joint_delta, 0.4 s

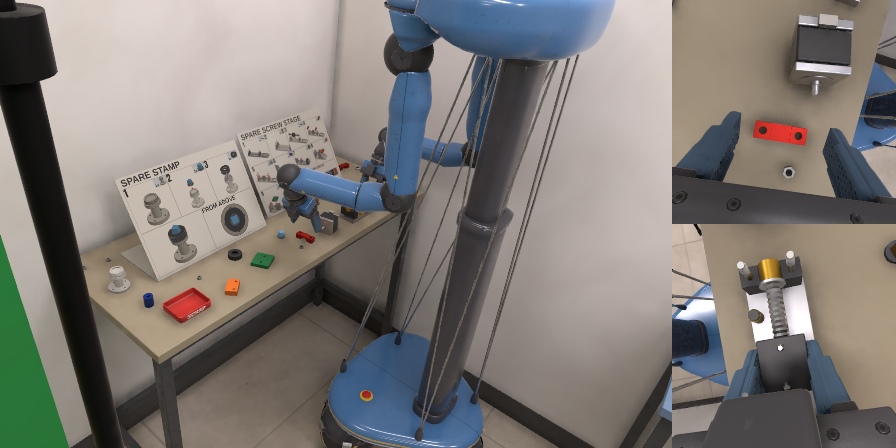R joints -5 -13 102 25 -87 -85, 353 -95 905, 1 43 -90, 100 -1 1, 44. L joints 17 -10 102 25 -96 81, 369 206 916, 6 -43 -90, -99 -12 0, 80. Torso joints 845. Base. Camera -540 1254 1782, 51 -68 -53, -77 -64 8

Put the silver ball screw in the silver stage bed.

R503506491505503501490 L500502498500500500500
